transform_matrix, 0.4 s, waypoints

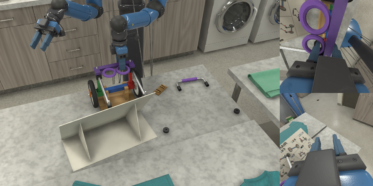R 527 -445 413, 82 -38 -43, -42 -91 0, 40. L 464 -97 244, 0 0 -100, -97 -23 0, 40. Base. Camera 1556 -111 1062, -73 7 -68, 10 100 0
right matrix: 0.385 -0.424 0.819 0.527 -0.181 -0.905 -0.384 -0.445 0.905 0.000 -0.426 0.413; gripper: 0.040
left matrix: 0.234 -0.972 0.000 0.464 -0.972 -0.234 0.001 -0.097 -0.001 0.000 -1.000 0.244; gripper: 0.040
base: 0.000 0.000 0.000

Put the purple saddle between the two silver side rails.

right matrix: 0.386 -0.424 0.819 0.527 -0.181 -0.905 -0.384 -0.445 0.905 0.000 -0.426 0.413
left matrix: 0.234 -0.972 -0.001 0.464 -0.972 -0.234 0.001 -0.097 -0.001 0.000 -1.000 0.244; gripper: 0.054
